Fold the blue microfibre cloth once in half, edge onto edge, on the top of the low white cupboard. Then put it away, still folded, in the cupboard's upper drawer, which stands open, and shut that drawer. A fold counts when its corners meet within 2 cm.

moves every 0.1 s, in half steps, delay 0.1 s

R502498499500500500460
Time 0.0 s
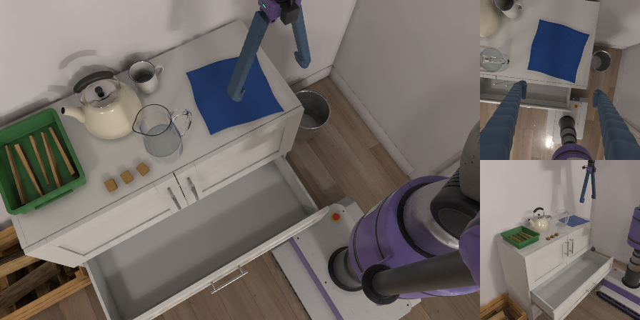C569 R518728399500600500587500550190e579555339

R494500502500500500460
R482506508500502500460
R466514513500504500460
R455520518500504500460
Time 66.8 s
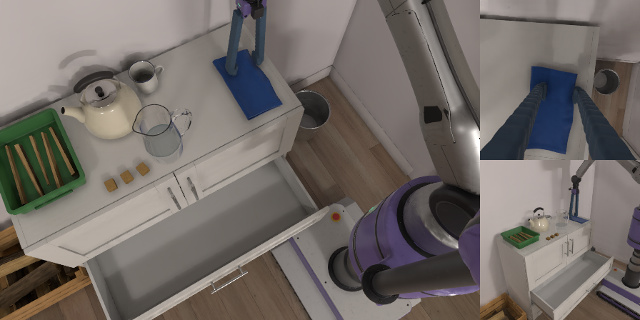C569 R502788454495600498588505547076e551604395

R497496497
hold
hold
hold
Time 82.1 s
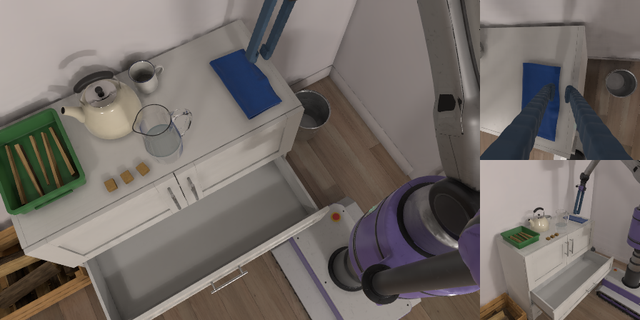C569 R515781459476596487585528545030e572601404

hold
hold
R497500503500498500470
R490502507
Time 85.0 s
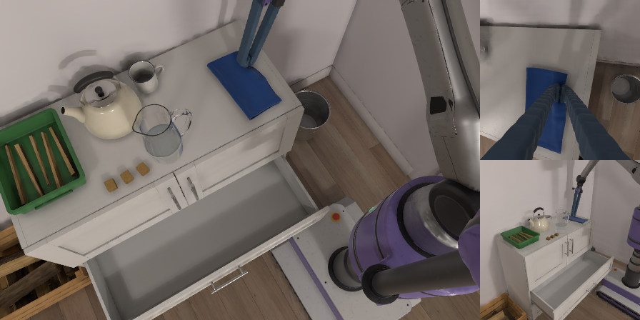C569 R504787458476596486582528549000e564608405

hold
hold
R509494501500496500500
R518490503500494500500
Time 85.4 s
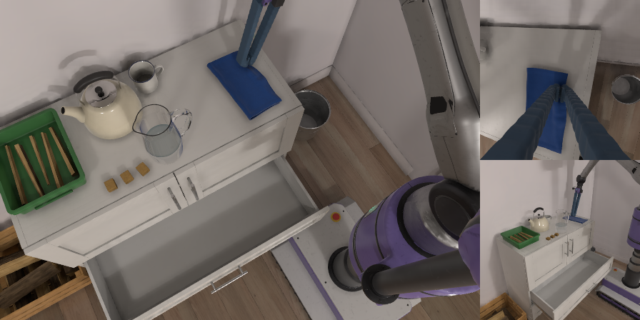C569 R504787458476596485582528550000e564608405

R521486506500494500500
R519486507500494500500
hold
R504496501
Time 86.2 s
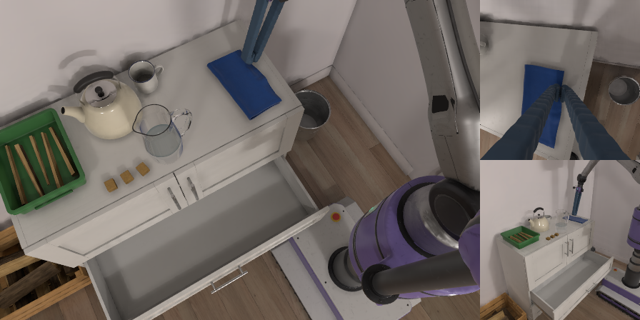C569 R508785459476596484580529553000e566607406

R508498485504500492540
R513496475507500489524
R518498469510500486500
R517494467510500484500
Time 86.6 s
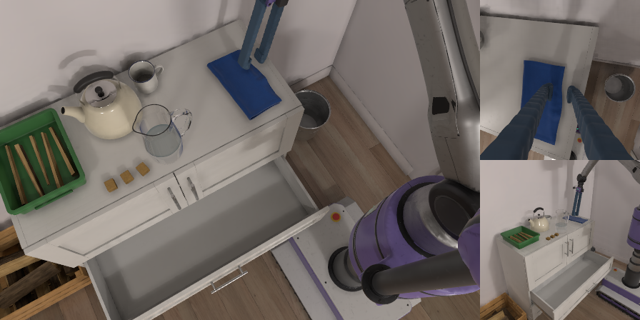C569 R510785456481598488581522554042e565604403

R517494467510500484500
R514496472508500487500
R512496477505500490500
R506496486502500493500
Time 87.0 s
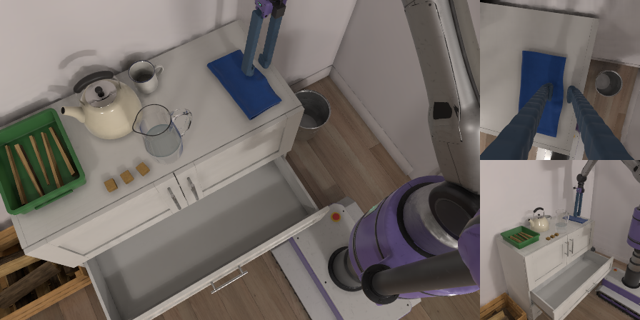C569 R513785449491600495583510555042e559597394

hold
hold
hold
hold
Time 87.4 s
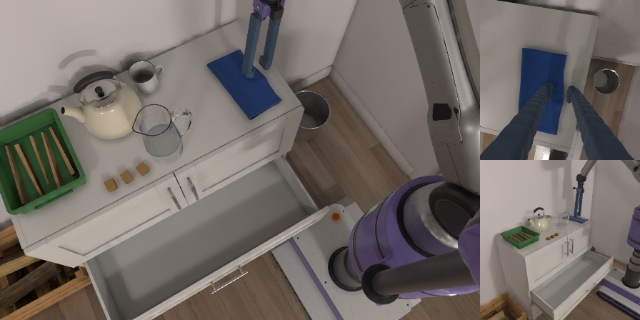C569 R513785448493600495583509555042e559597393

hold
R499498498
R497502497
R497506497
R497508497
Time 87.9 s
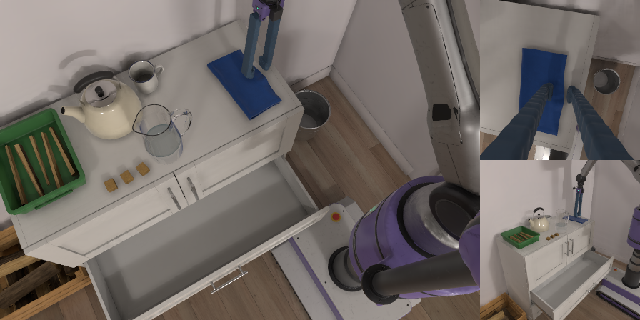C569 R512786448493600495583508555042e558598394

R497506497
R496502495
R499500496
hold
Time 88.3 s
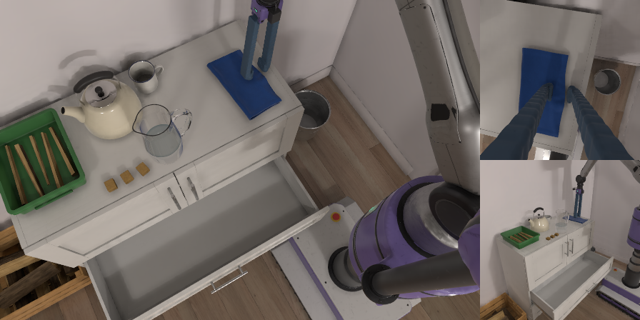C569 R512787448493600495583508555042e557599394

hold
hold
R496496495500500500489
R494496494499500503500
R494498494
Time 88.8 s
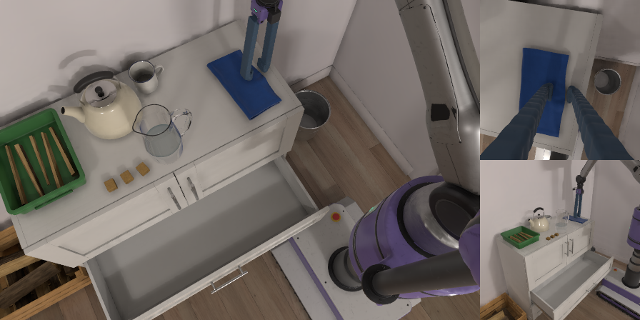C569 R511787447492600495583509555031e557599394

hold
hold
hold
R502496499
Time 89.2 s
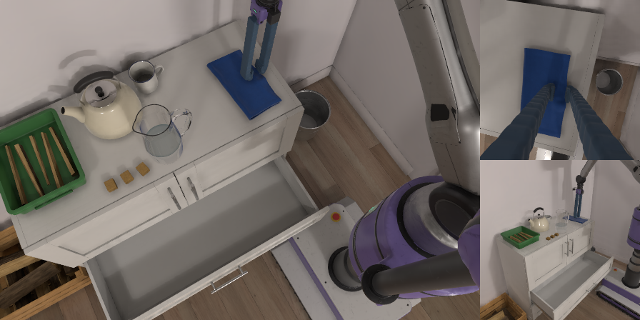C569 R511787447492600495583510555031e557599394

hold
hold
R497496497499500503490
R494496494
R494496495
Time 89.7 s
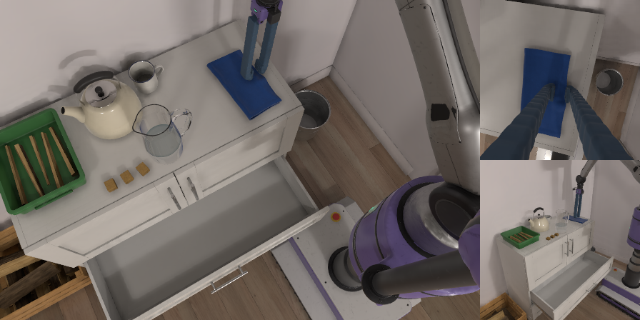C569 R510787447491599494583511555022e557599394

hold
hold
hold
hold
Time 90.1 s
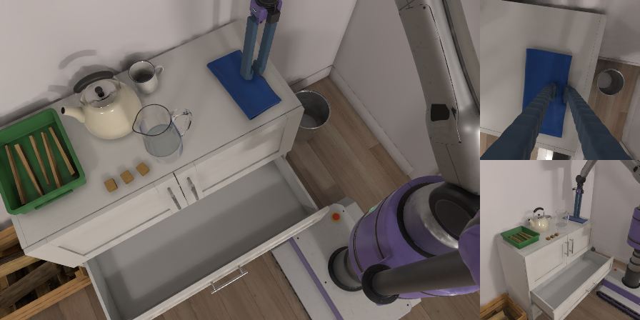C569 R509787446491599494583511555021e557599394

hold
R499498496499500503490
R494498495497500505490
hold
hold
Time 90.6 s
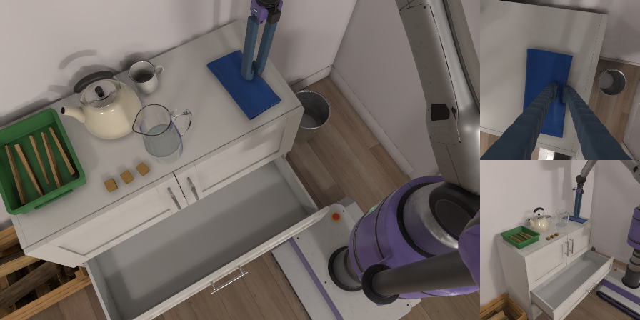C569 R509787446489599493583513555011e558599395

R499498498
hold
hold
hold
R498496494497500503494
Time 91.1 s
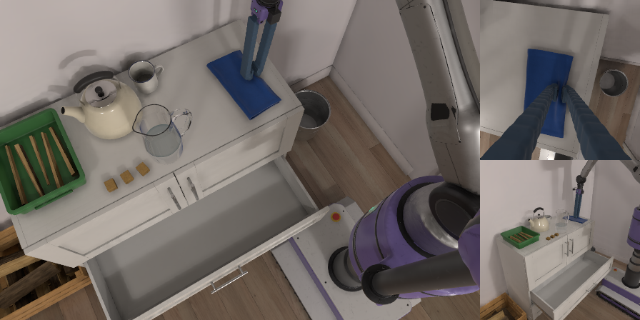C569 R509787446489599493583513555011e558599395

R493496492495500506494
R494498495497500505495
hold
hold
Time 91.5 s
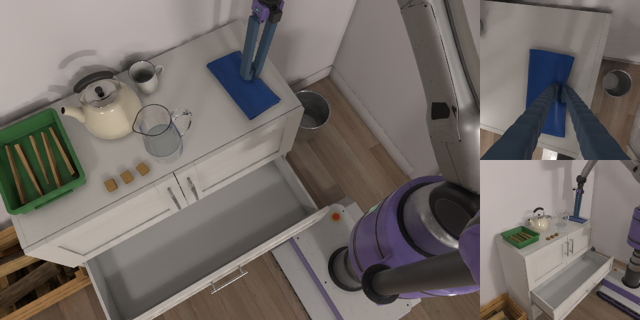C569 R507787445486599491582517555007e559600396

hold
hold
R501496497
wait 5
R499490498499500503500
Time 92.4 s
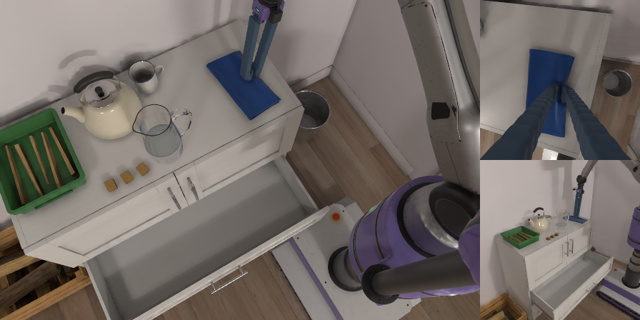C569 R508787445486599491582517555007e559599396

R499484498497500503500
R499480496495500506500
R494480494496500508500
R493484492494500508500
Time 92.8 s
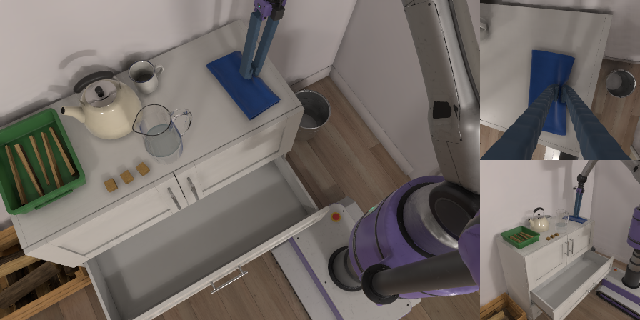C569 R507785444483598489581521554007e561599396

R493486490494500508500
R491490490494500508500
R491490490494500508500
R491492492494500508500
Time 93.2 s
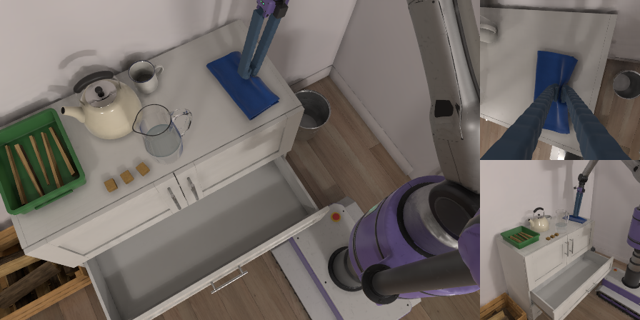C569 R505782443477596484580528553006e564598397

R494496495496500508500
R497496497
hold
hold
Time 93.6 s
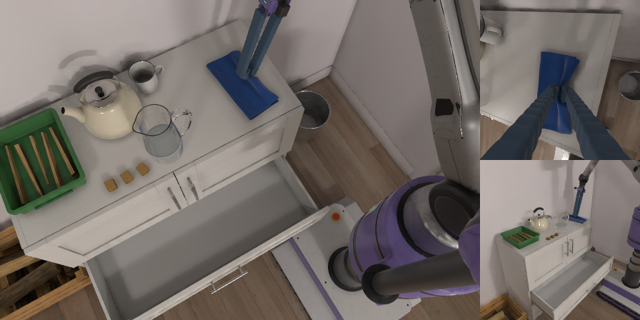C569 R504782442474595483579531553006e565599399

hold
hold
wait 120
R497496497
R494496495
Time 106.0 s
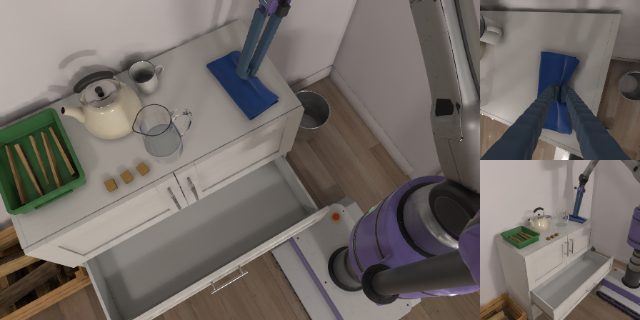C569 R504782442474595483579531553006e565599399

R491494492499500503500
R491492490497500503500
R493492492497500503500
R492494494
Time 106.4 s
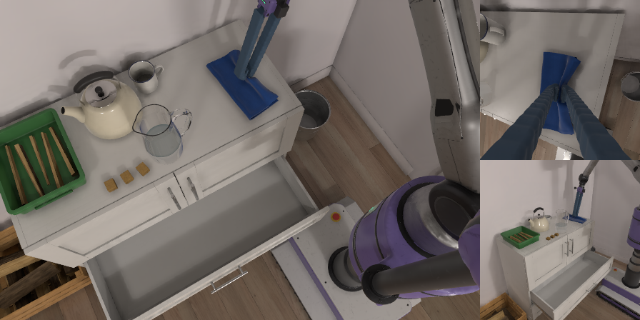C569 R502781441473594481579533552006e564599399

R496494495499500503500
hold
hold
hold
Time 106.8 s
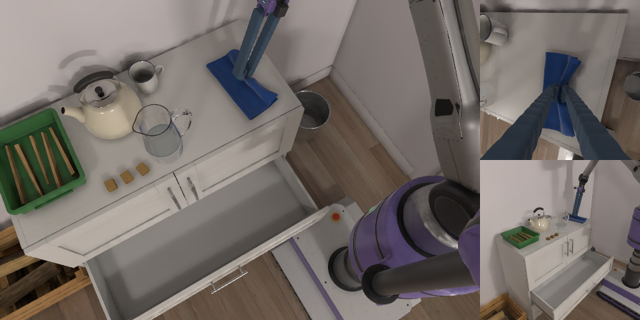C569 R501781440472594481578534552006e565599399

hold
hold
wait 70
R500498500503500497500
R500498500506500494500
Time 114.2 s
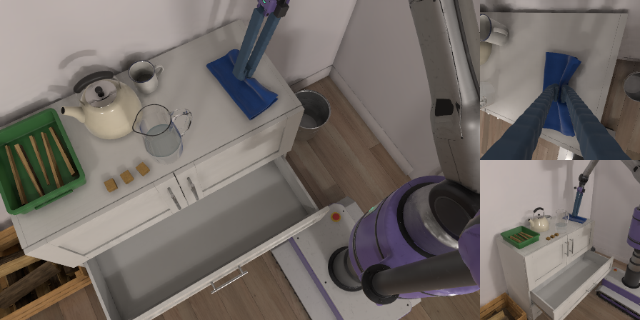C569 R501781440472594481578534552006e564599398

R501496497507500489500
R501494497510500486500
R501494502513500481500
R501494502514500479500
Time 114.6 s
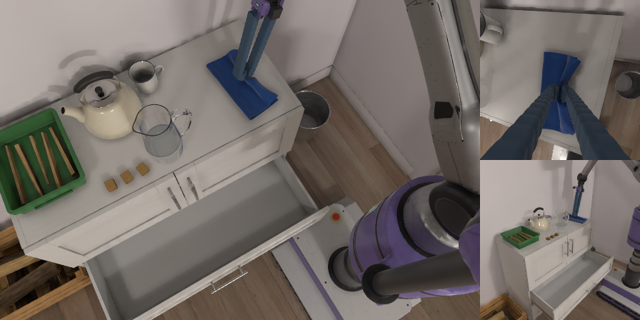C569 R501781440481598488581522554006e559596393

R503494501514500477500
R502494499516500476500
R501494497516500476500
R501496497516500478500
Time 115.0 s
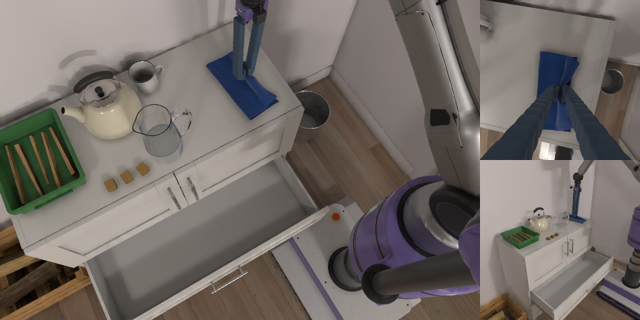C569 R501780441498600498583503555004e550595385

R502496499516500478500
R502496499516500476500
R502496499517500476490
R503496501517500476500
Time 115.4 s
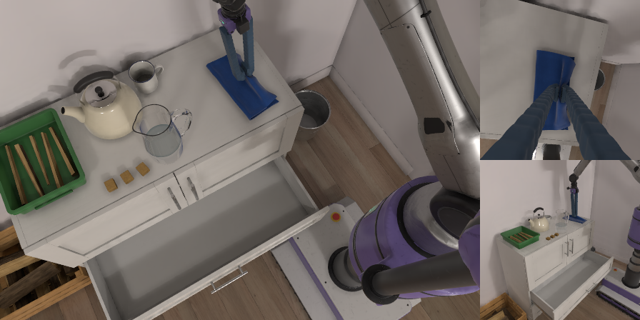C569 R501780441512599508583486555004e542596380

R503494501516498476500
R502494499514498479500
R502496499513500481500
R502494499514500483500
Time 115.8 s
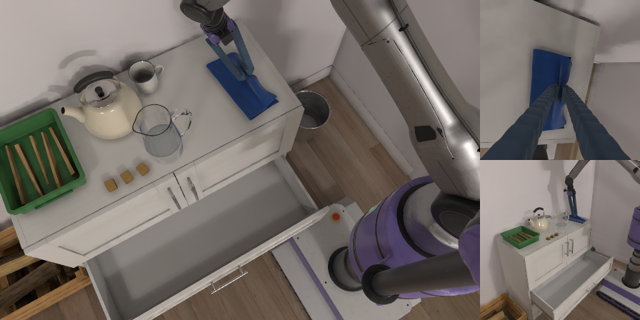C569 R502780441529594519578466552003e529603373

R502494499511500488500
R500496500508500491500
hold
hold
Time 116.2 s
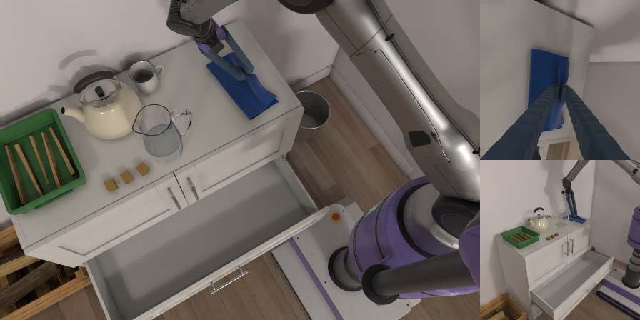C569 R502779442535591524576458550003e525606371

hold
hold
R501496497
hold
R501496497500500500514
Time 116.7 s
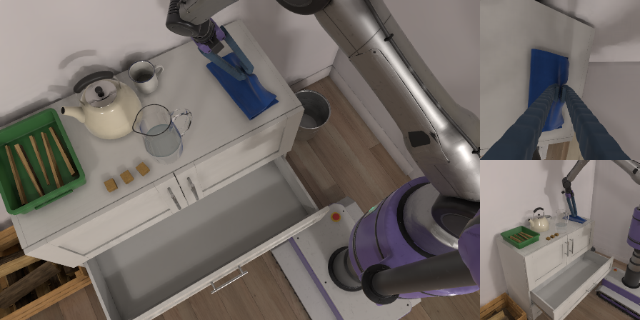C569 R502779441535591524575458550003e525606371

R501496497500500500509
hold
hold
R500498500
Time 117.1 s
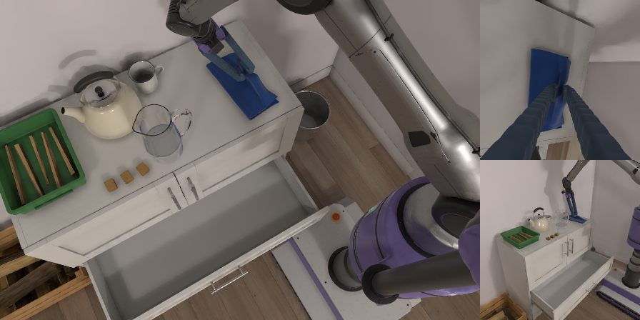C569 R502779441535591524575458550012e525606371

hold
hold
hold
R506496498497500505530
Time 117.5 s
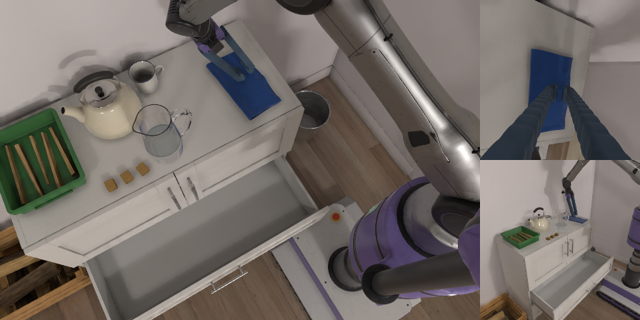C569 R502780442535591524575458550012e525606371

R509500501493500511500
R514502506488500516500
R518504509485498519500
R518506511484498524500
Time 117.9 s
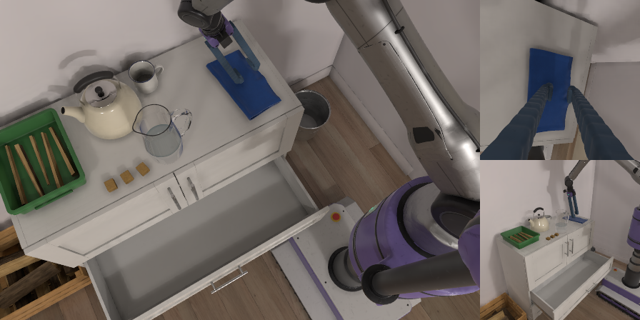C569 R504781443526595517579469553042e533601375

R521506512483500526500
R521504512483500526500
R520506510483498524500
R518506509483498524500
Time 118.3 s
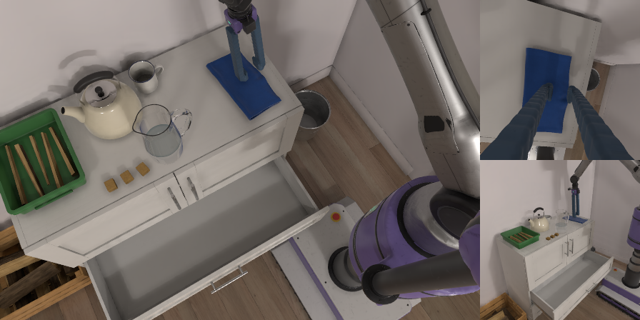C569 R508783445510599507582488556042e543597382

R516504512484500524500
R516502510487500519500
R510500505492498513500
R505498503
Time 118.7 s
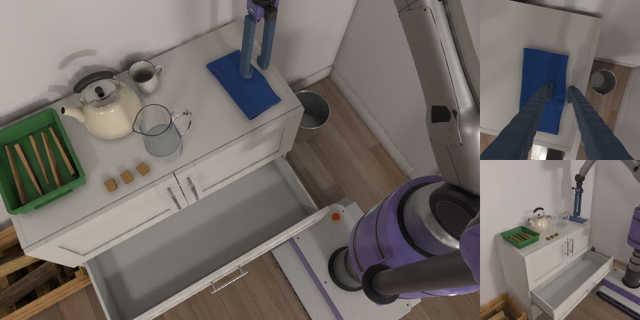C569 R511784448494600496582507557042e557597392

R504496499499500503500
R501496497
hold
R500498500
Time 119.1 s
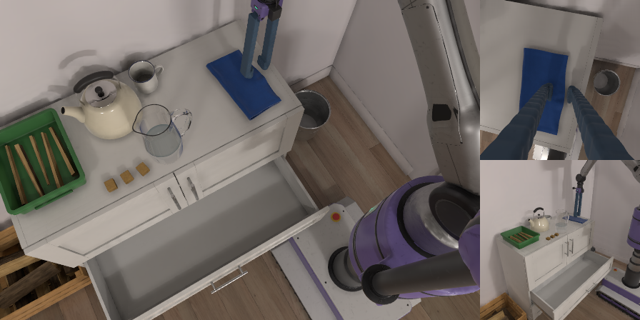C569 R512784448493600495582508557042e558597393

R501500497
R501504497
R502506499
R503506501
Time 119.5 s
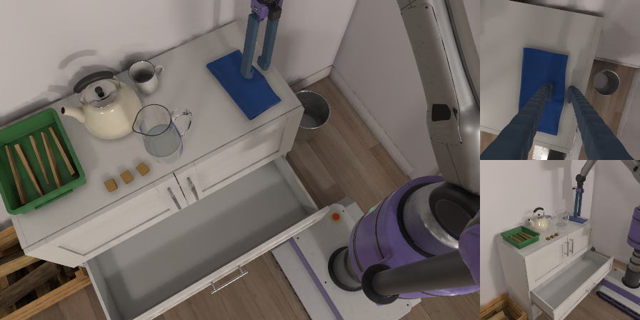C569 R512786448493600495582508557042e558598393

R502504499
R501504497
hold
hold
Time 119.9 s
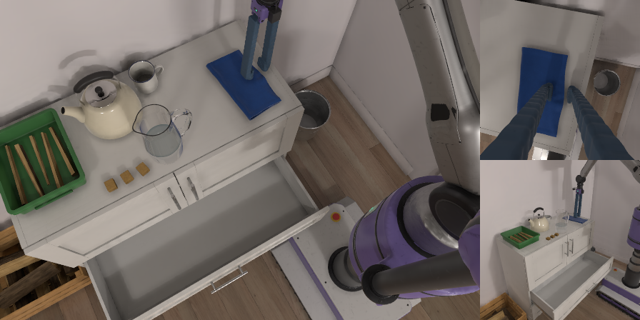C569 R512787448493600495582508557042e557599394

hold
R496496495498500501489
R493496492499500503500
hold
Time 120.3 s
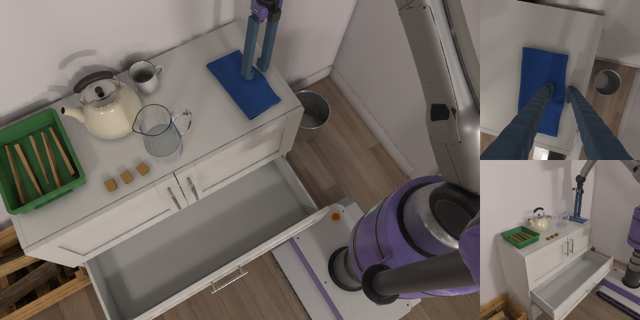C569 R511787448493600495582509557032e557599394

R499496496
hold
hold
hold
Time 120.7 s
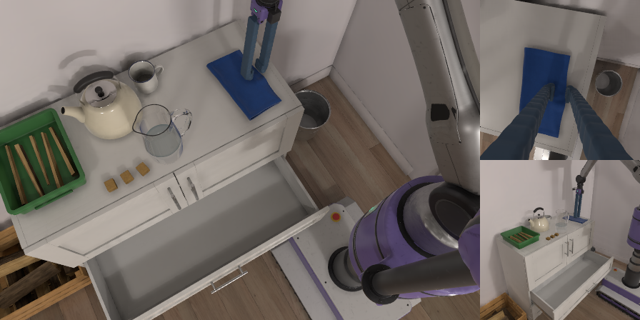C569 R511787447492600495582510557031e557599394

hold
R497496497498500501490
R492496494497500503500
hold
hold
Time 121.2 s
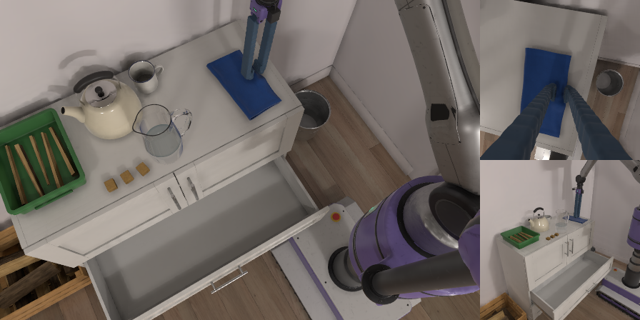C569 R510787447491599493581511557021e557599395

hold
hold
hold
R498498494499500503490
R493498492497500505490
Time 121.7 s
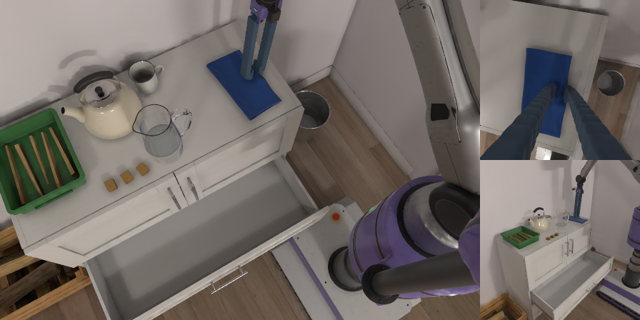C569 R509787446490599493581512557021e557599395

R496496495499500503490
R499496498
hold
hold
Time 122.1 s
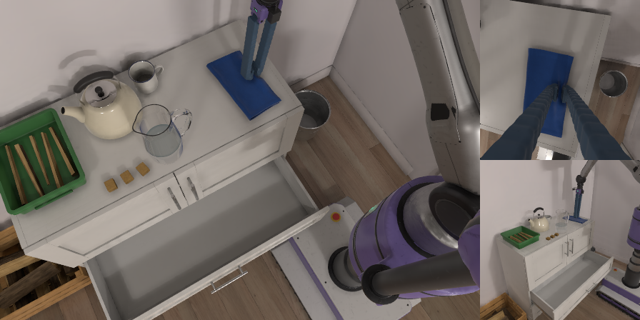C569 R509787446489599492581513557011e558599395

hold
hold
R497498497497500505495
R494498494496500508495
R496496495497500505495
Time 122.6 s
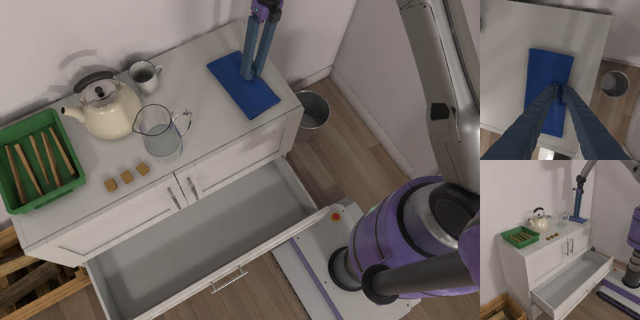C569 R508787445487599491581516557008e558599395

hold
hold
hold
hold
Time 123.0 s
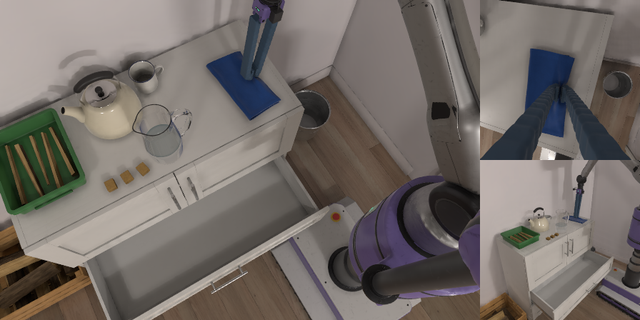C569 R508787445486599490581517557003e559599396

hold
R499494498501500497500
R497488497504500492500
R494480494508500487500
R493478492512500484500
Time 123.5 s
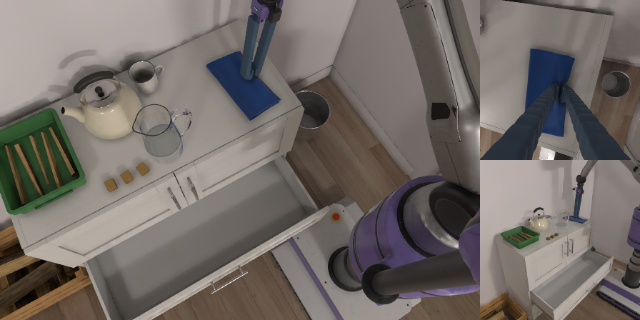C569 R507786445489599492581513557003e556598393

R493480492515500481500
R492482494516500478500
R492484494517500476500
R493486492517500476500
